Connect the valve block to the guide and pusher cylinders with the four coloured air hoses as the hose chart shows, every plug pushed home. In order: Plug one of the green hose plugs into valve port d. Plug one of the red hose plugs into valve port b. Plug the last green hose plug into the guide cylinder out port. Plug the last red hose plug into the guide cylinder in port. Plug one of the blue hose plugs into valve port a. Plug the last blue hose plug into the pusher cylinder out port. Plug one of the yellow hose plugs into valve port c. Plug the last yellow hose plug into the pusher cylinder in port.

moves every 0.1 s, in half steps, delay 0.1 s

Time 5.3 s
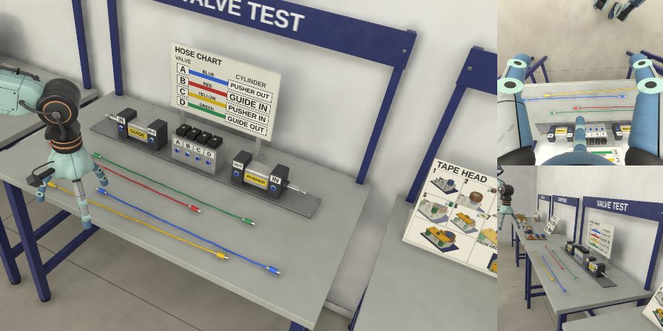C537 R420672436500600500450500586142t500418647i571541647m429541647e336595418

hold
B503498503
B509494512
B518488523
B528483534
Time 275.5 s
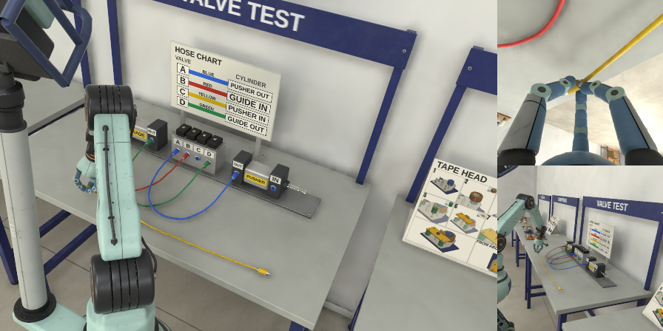C537 R395743527472596508479502402007t500484649i503507644m491507647e437625463

R554486495498502499500
R555484497498506499500
R555482497498508499500
R554480498500510500500
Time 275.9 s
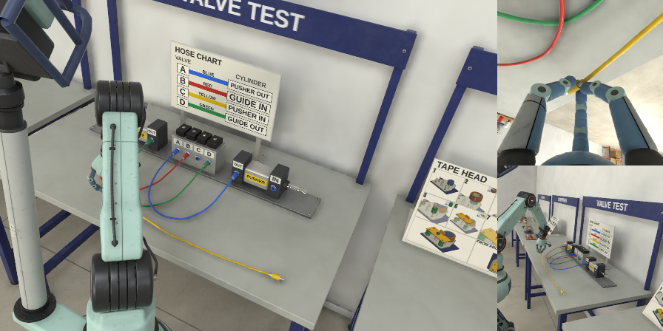C537 R407739526472596509475502403007t500484649i503507644m491507647e443621460

R553480500500512500500
R553478503500514500500
R554476505500514497500
R554478508500516497500
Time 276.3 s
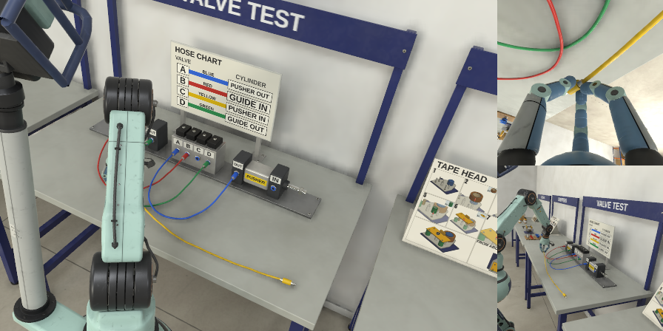C537 R419735527474596512466502406007t500484649i503507644m491507647e449617456

R551480509500518500500
R551480509500518500500
R550478507498518499500
R544478508498516499500
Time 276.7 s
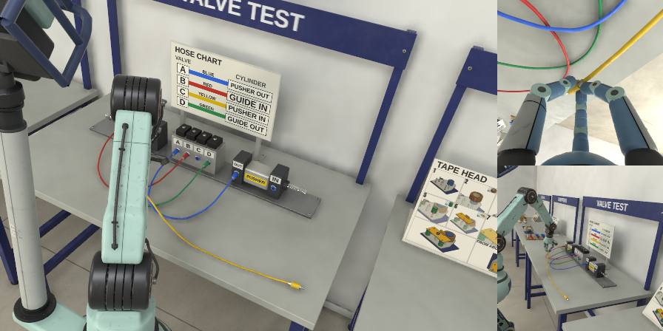C537 R430730529475596515453502412007t500484649i503507644m491507647e454614454

R535482507500514500500
R526488505500510500500
R519492504501506498500
R509496504501504498500
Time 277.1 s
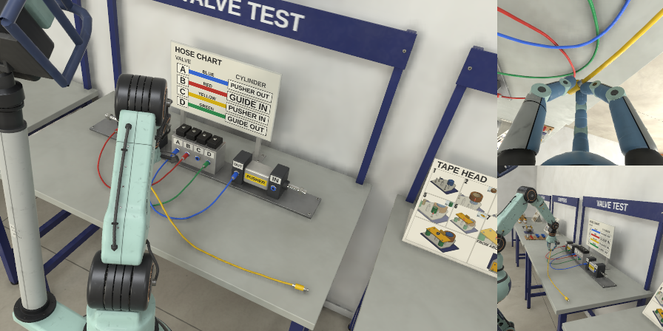C537 R436727531477596517446502416007t500484649i503507644m491507647e456613452

hold
R500500500
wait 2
R505500506500504500500
R514500515500510500500
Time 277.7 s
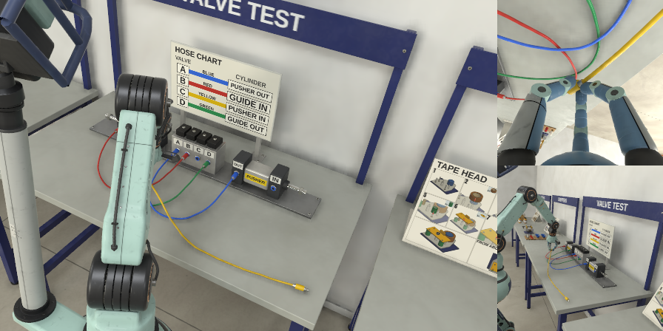C537 R437727531477596518445502416007t500484649i503507644m491507647e456613452

R522502524502516501500
R527502530502520501500
R532502534502526501500
R533502535502528501500
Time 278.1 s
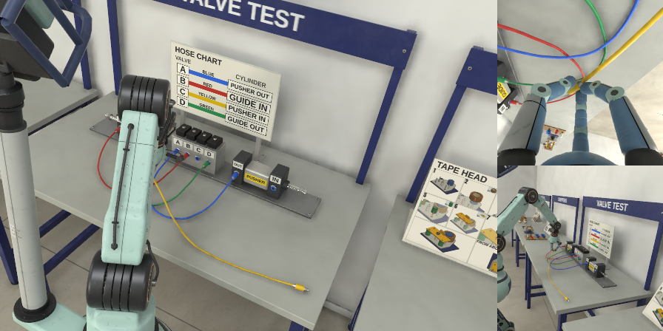C537 R442727537479595521435502424007t500484649i503507644m491507647e458615455

R533500535502528501500
R532500534503528500500
R531502531503528500500
R530504530500528500500
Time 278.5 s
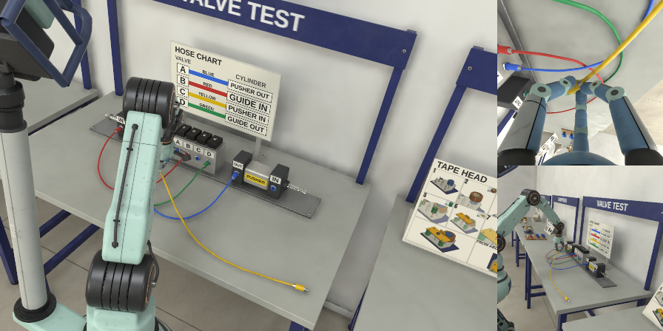C537 R449727545483595526420503440007t500484649i503507644m491507647e460618458

R528502529500528500500
R525502526500528500500
R525504524501528498500
R523506522501528498500
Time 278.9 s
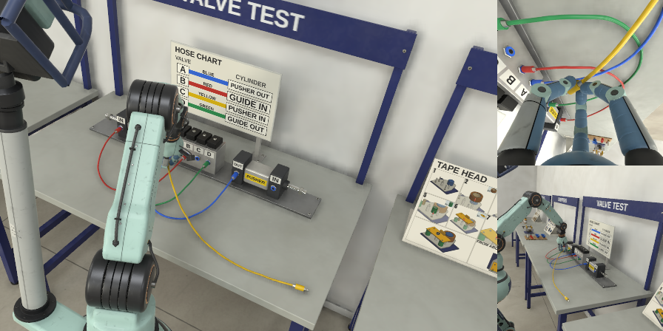C537 R455728551489595529409502459007t500484649i503507644m491507647e461621461

R523508520500528500500
R521510518502528501500
R521514516501528498500
R520516517501528498500
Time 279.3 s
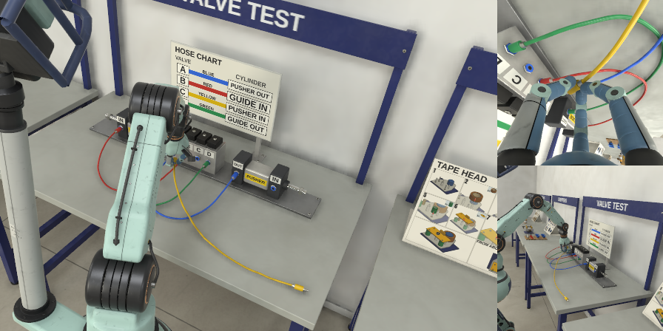C537 R460730555495595531402502479007t500484649i503507644m491507647e461624463

R518518519500528500500
R520520517500528500500
R520522520500528500500
R520522523501528498500
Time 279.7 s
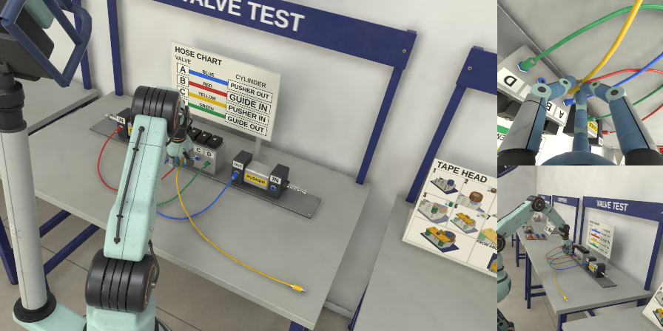C537 R465734559502595531400502500007t500484649i503507644m491507647e461628467

R520524523501524498500
R518524523500520500500
R513520520500514500500
R508514513501510498500
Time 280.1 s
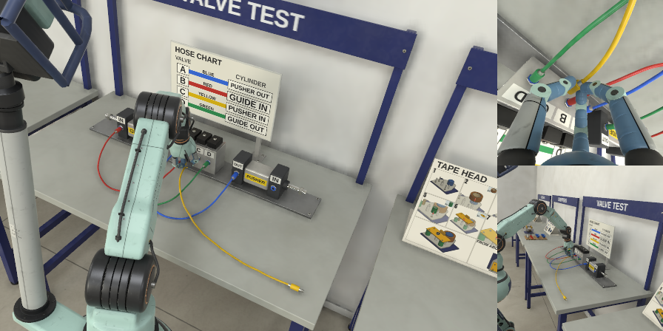C537 R469739565508595530402502518007t500484649i503507644m491507647e461635472

R504508505
hold
hold
R500498503
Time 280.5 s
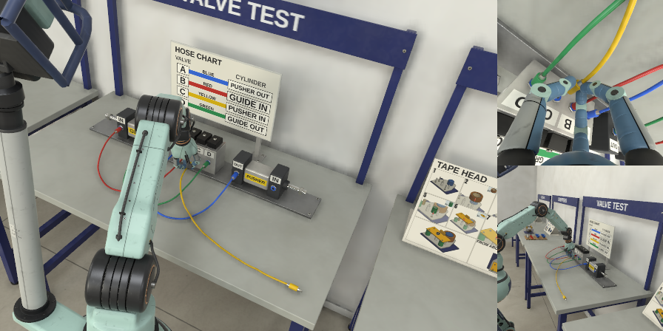C537 R470741566509595530402503521007t500484649i503507644m491507647e461636473

R504500505
R507500508
R507502510
R508502513
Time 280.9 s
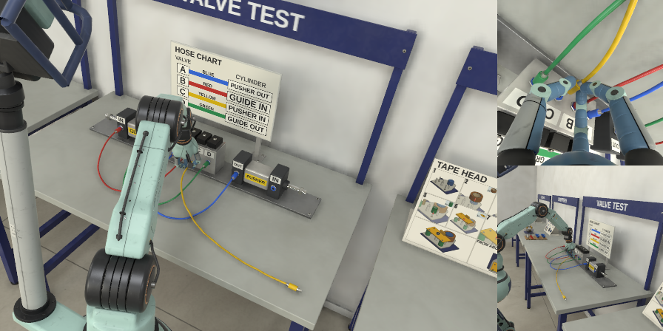C537 R471741567509595530402503520007t500484649i503507644m491507647e462637474

R508502513
R507500510
R504500508
R502500507
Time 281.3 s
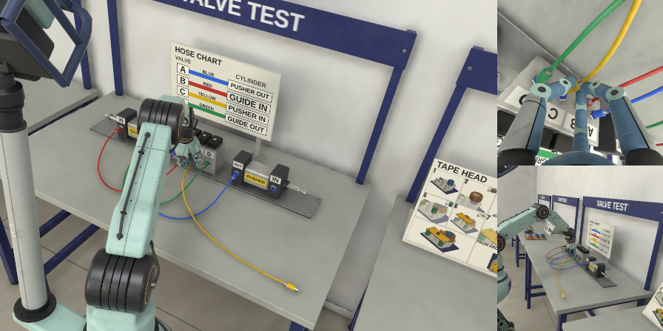C537 R472741570509595530402503520007t500484649i503507644m491507647e462640475

R502500507502502501500
hold
R500500500500500500500
hold
hold
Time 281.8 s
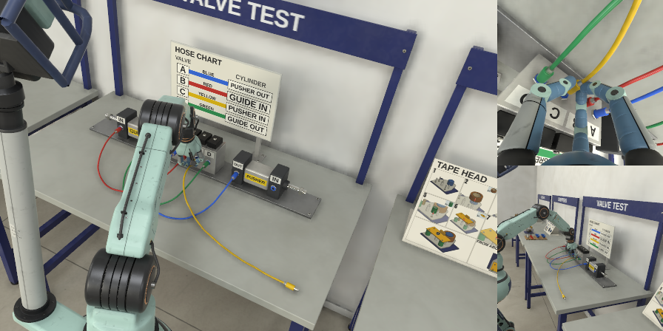C537 R473741571509595531402503521007t500484649i503507644m491507647e463640475

R502500501
hold
R502500504
R504500505
R502500507
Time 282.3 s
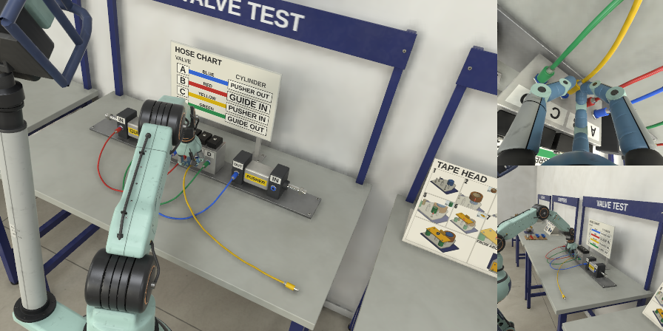C537 R473741571509595531402503521007t500484649i503507644m491507647e463641475

R501500508501500498500
R502500507
R501500506
R501500506
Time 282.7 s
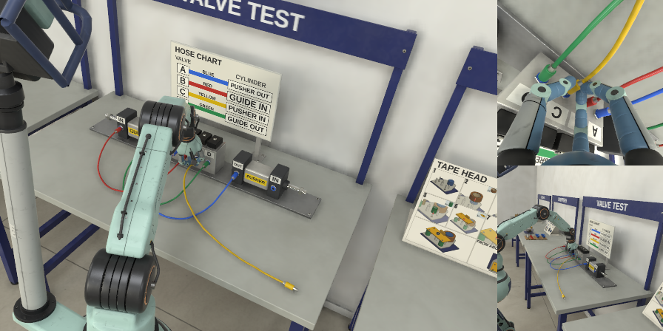C537 R473741572510595531402503521007t500484649i503507644m491508647e463641476

hold
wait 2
R500500503
R501500506
R503500510
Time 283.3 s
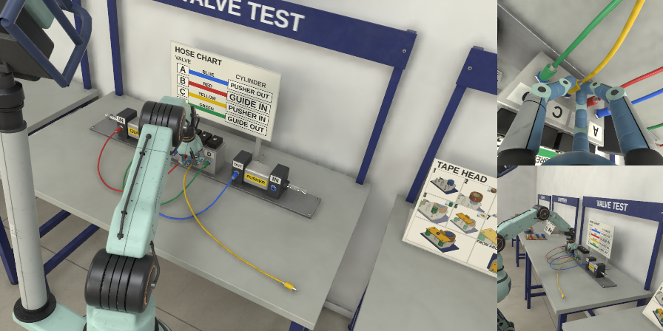C537 R474741572510595531402503521007t500484649i503507644m491507647e463642476

R503500512
R506500515
R507502518t500505496i500493499
R508500519t500508494i500488498
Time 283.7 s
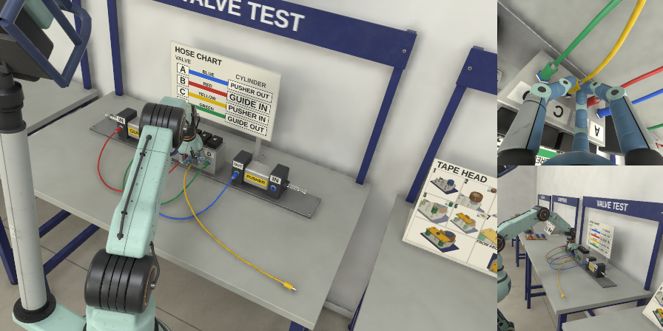C537 R474741573510595530402503521008t500485649i504508645m492508647e463644477

R508502519t500512492i498484497
R509506514t500516490i495482495
Rt500519490i494482494m504496498
Rt500519491i491482492
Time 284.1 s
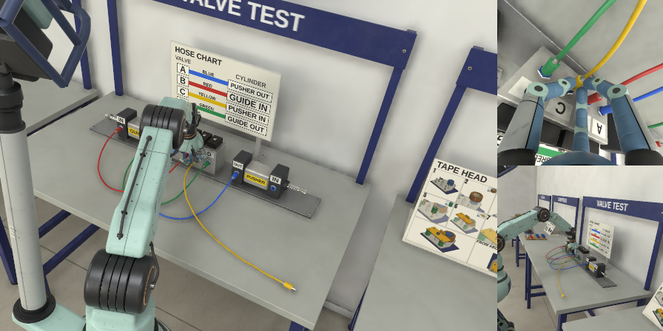C537 R474740575510595531402503521006t500488645i513507649m496505644e463645477

hold
hold
Rt500498503m503496498
Rt500496504m504496497
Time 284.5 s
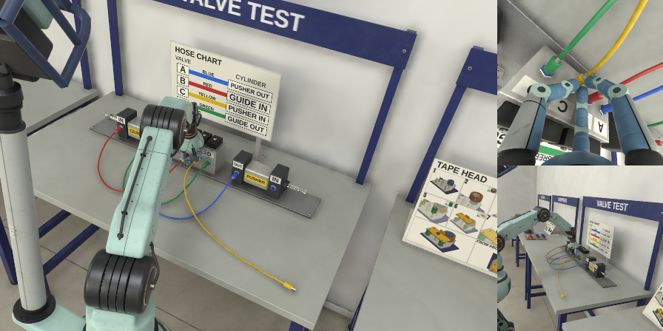C537 R475739575510595531402503522006t500490645i513508649m497506645e463644477

Rt500495505m504496497
R505514506t500496503i490482492m503497498
R505512504t500497502i491482492
R502512501t500499500i492483493
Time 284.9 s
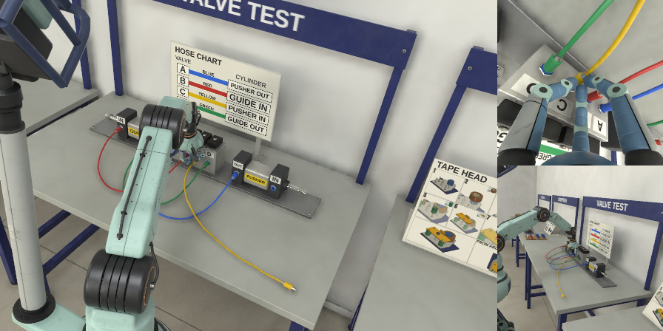C537 R474739575510594531402503522004t500487649i514506649m500502642e463644477

R501510498
R500508497
R499506494
R498504493
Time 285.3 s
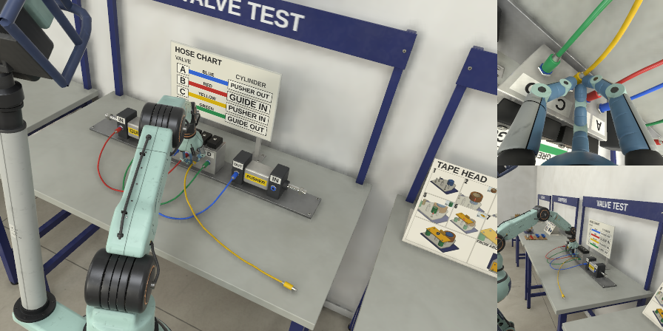C537 R474739575510594532402503521003t500485649i512504649m500501642e463643476

R498504493t500504497
Rt500508495i494484494
R500504493t500512493
Rt500514492i495484494
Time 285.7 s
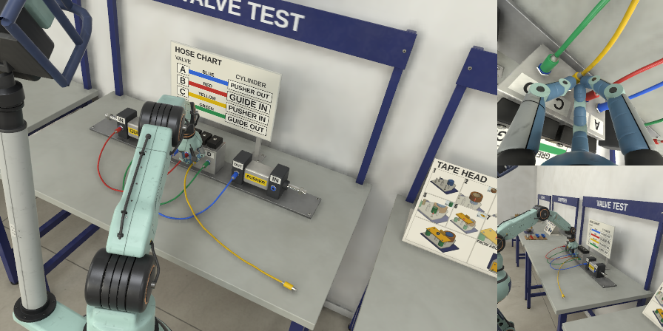C537 R473739574510594532402503521001t500485647i511503649m499500642e462642476

Rt500515492i495483493
Rt500517492
Rt500504495i502501498m491506504
Rt500492497i505509500
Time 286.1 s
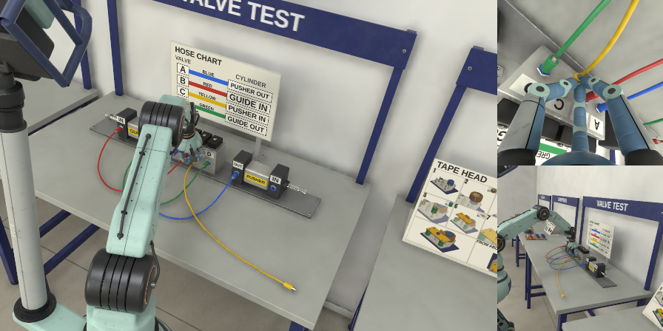C537 R473739574510594532402503521000t500487646i510504649m499501643e463642476

Ri504509500
Rt500488499i503507499
Rt500488502i499498498
Rt500492503i497495498
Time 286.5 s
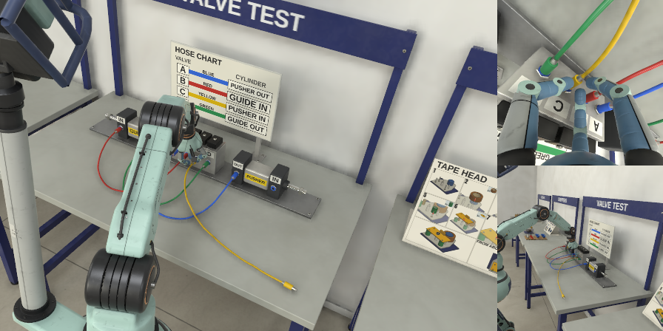C537 R473739574510595531402503521018t500478643i513512648m490506646e463642476

Ri497495499
Rt500499502
hold
hold
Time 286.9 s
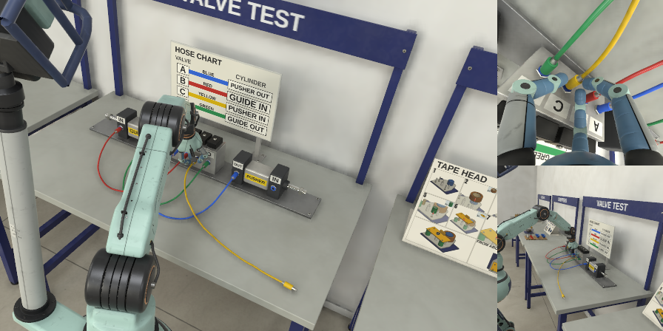C537 R473739574510595531402503521019t500471647i510506646m490506647e463642476

hold
R500502500503502500500
R500506500504504498500
R498508499505506496500
R499508502506508495500
R500508500506510495500
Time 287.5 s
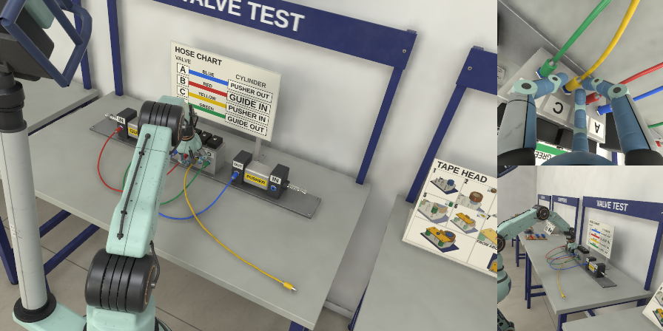C537 R473740574513593534403504525019t500471647i510506646m490506647e462641476

R500510500504508495500
R500506500504506495500
R500504500504504498500i501499501
R498502499
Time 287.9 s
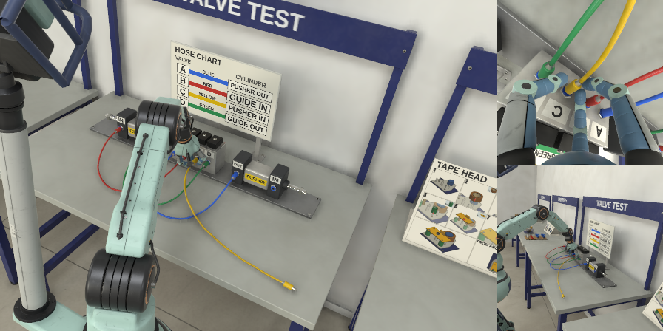C537 R473742574518592536405506530019t500471647i510506646m490506647e460641476

R500502500i500499500m500499500
hold
Rm500498500
Rt500510500i493497497m499500500
Rt500511501m509494496
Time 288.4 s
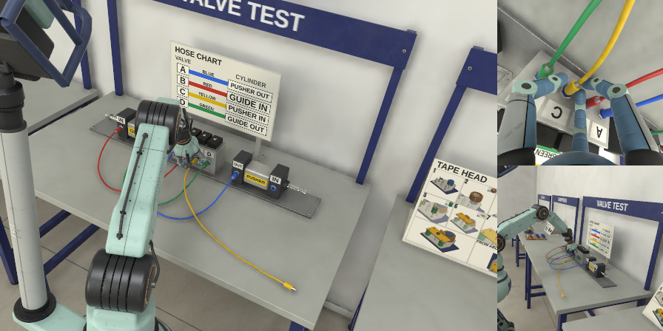C537 R473742574518591537405506531018t500472647i510505647m490506647e460641476

Rt500512501i493496497m511493495
Rt500513499i492494496
Rt500514498i489492494
Rt500517496i488491492
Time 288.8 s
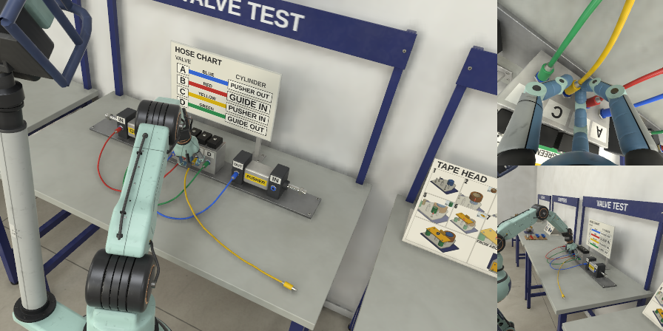C537 R473742574518591537405506531009t500480650i507505646m493506647e460641476

Rt500521492i487489490
Rt500526488i487487490
R499502502500500500500t500528485i488486490
hold
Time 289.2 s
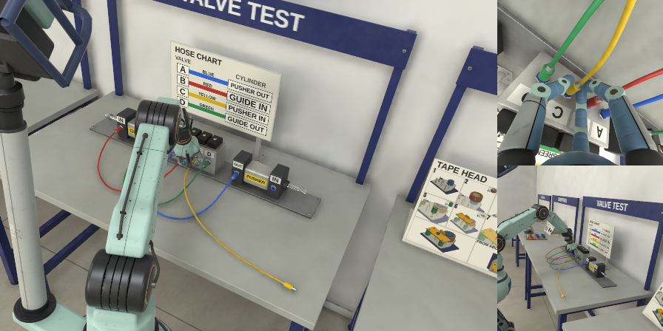C537 R473742574518591537405506531008t500482650i506506646m492507647e460641476

hold
Rt500507496i498494497
R498500503t500511493i497490495
R499500504t500513492i496486493
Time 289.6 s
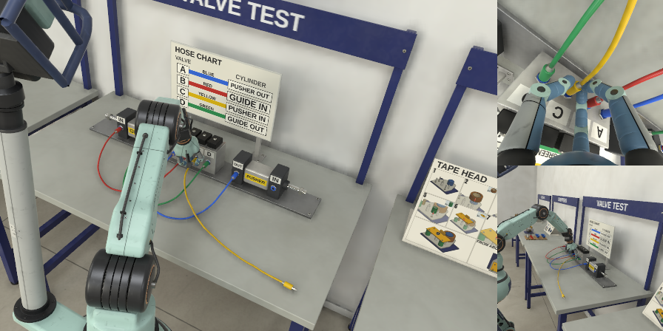C537 R473742574518591537405506531009t500481650i506506646m492507647e460641476

R501500506t500518489i494484491
R502500507t500525486i491482489
R503498510t500527485
R504498511
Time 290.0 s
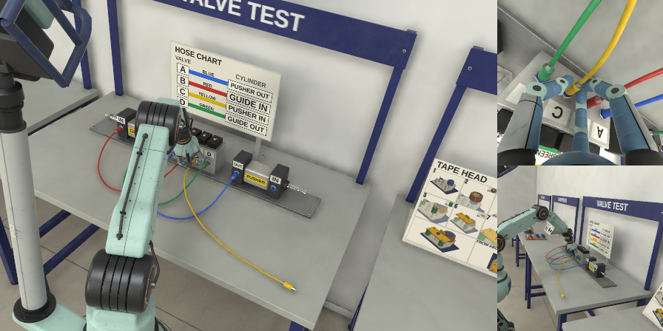C537 R473742574518591536405506531008t500481648i507504645m494506646e460642476

R506498512
R506498515
R506498515
R505498514
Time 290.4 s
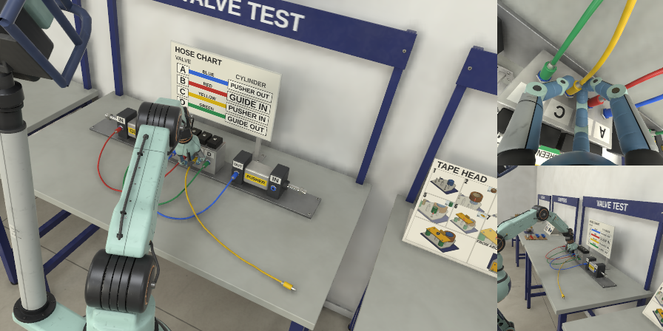C537 R474742575518592536405506531009t500482648i508505645m495507646e461643477

R505498516
hold
R505496516
hold
hold
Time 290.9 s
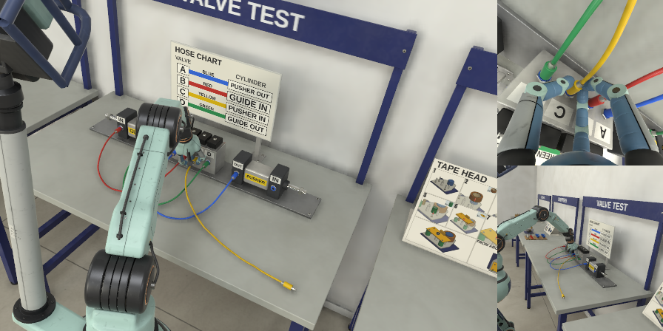C537 R474742575518592535405506532009t500482647i509505646m495508646e461643477

R505498514
hold
R503498510
R501498506
R498498503
R497498500
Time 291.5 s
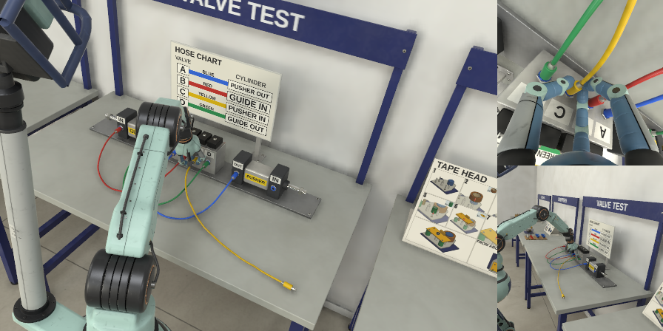C537 R474742575518592536405506532009t500482647i508505646m495508646e461642477

R497498498
R495498496
R496500495
R496500495
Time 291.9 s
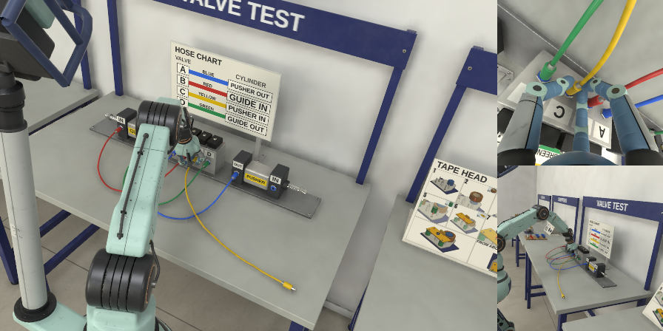C537 R474742575518591537405506531008t500482648i507505645m494507647e461641476

hold
hold
Rt500489498i506503500m497502500
Rt500491497i507504500m496503500
R496498495t500491497m495503500
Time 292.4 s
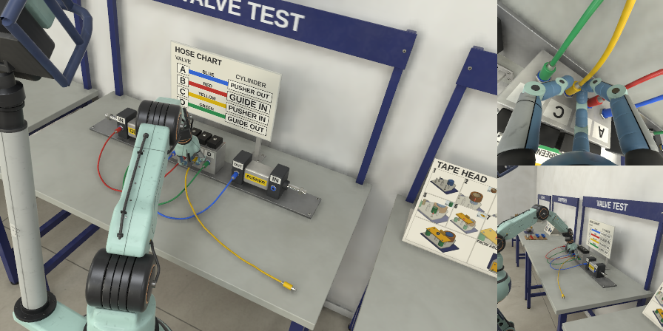C537 R473742574518591537405506531015t500476645i509506644m492508646e460641476

Rt500487499i505503500m497501500
Rt500493501i500499501m500498500
Rt500498502i497498501m501497500
Rt500503502m501497500
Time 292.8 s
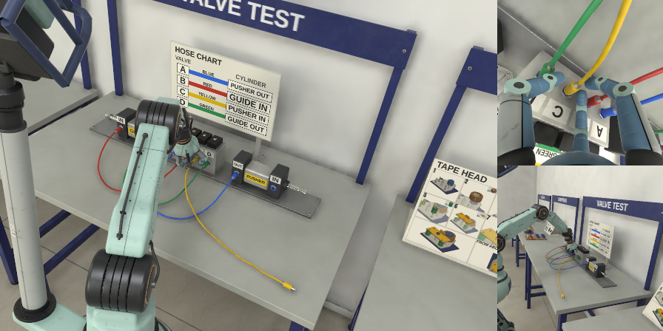C537 R473742574518591537405506531025t500466646i513508646m489508647e460641476

Ri497498501
hold
Rt500501500m500498500
Rm501497500
hold
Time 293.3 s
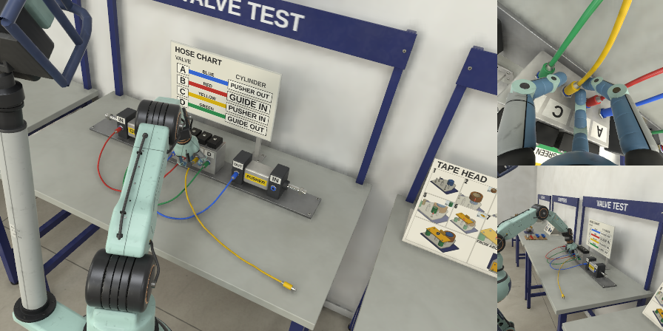C537 R473742574518591537405506531020t500469647i510506647m490506647e460641476

R500500500m501497499
R496498499m501497499
R492494497m501497498
R492490494m501498498
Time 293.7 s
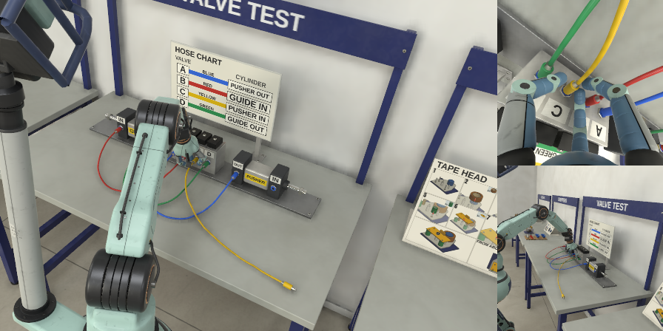C537 R472741574518591537405506531019t500470647i510506647m490504646e460640475

R494486491m500501500
R494482491m499502501
R493478492
R493480492m499502501
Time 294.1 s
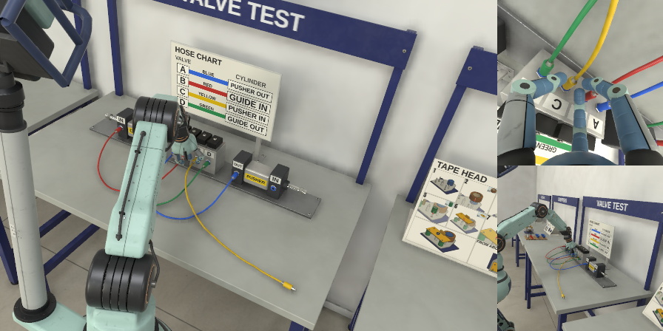C537 R471737572518591537405506531019t500470647i510506647m490505646e459637473

R498484493
R498488496
R500490497
hold
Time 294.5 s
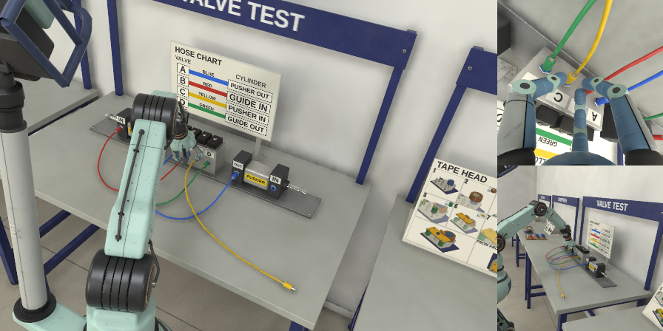C537 R470734571518591537405506531019t500470647i510506647m490506647e459634472

hold
hold
R503494490500504500500
R507488478499508502500
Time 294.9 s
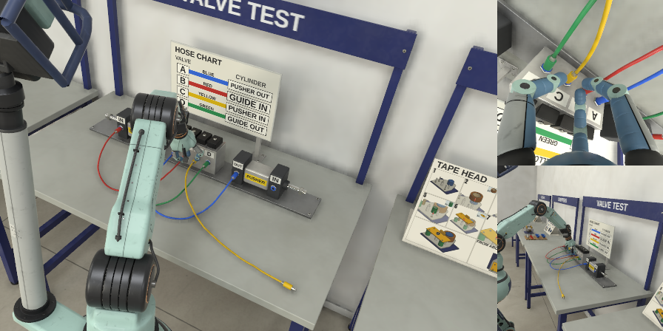C537 R471734570518591536405506532020t500470647i510506647m490506647e459633471

R513478462498510503500
R519472452498514506500
R525474441498518506500
R529484432498522503500
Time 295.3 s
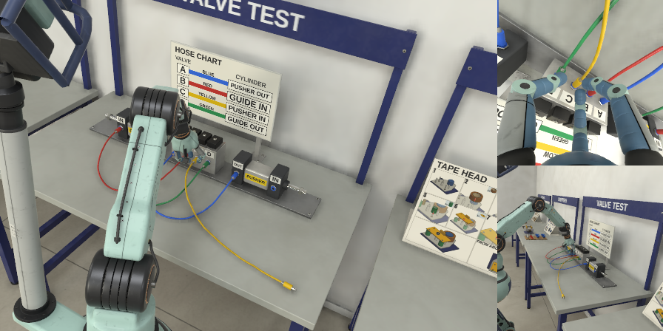C537 R475729559519592534409503542020t500470647i510506647m490506647e461625465

R533492430498524503500
R535498431498526503500
R537502431497526500500
R537502431497526500500
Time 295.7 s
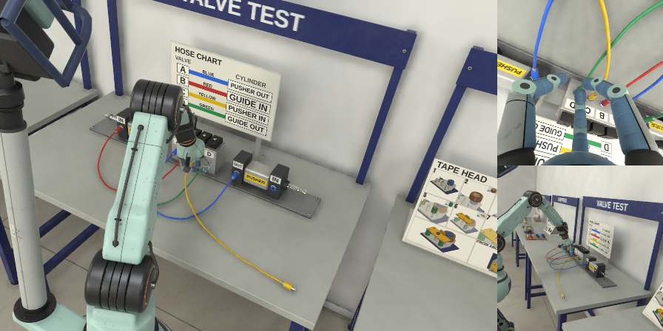C537 R483728544523593529419502558020t500470647i510506647m490506647e463617457

R537502431499528502500
R539502429499528502500
R541504433496528502500
R539506435496528502500
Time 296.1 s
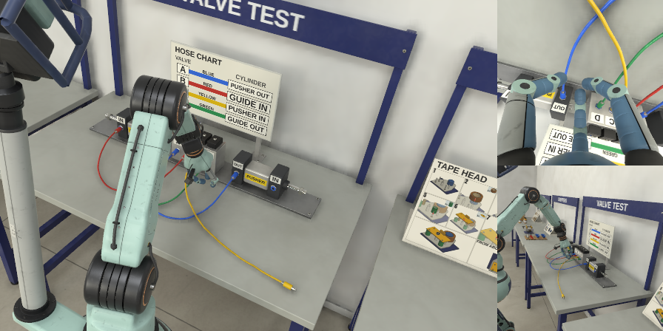C537 R492729528527594523432501574020t500470647i510506647m490506647e466612450

R539504435499528502500
R542502431500528500500
R543502433497528500500
R546504432497530500500
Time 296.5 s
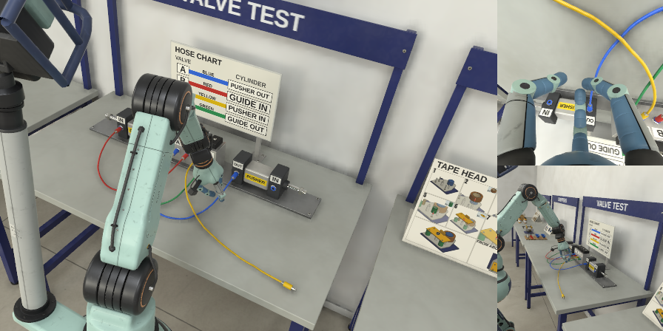C537 R500729515530594517447501585020t500470647i510506647m490506647e468609445

R544506435499530502500
R543508437499528502500
R544506438498528499500
R548506436498530499500
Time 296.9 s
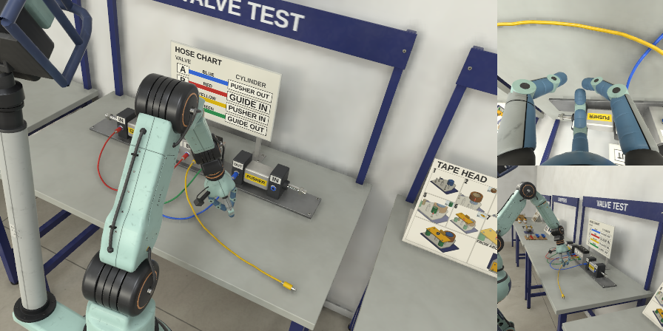C537 R511731499532594509470501595020t500470647i510506647m490506647e472606439

R548508436499530502500
R547510438499528502500
R549510439497528500500
R552510441500528500500
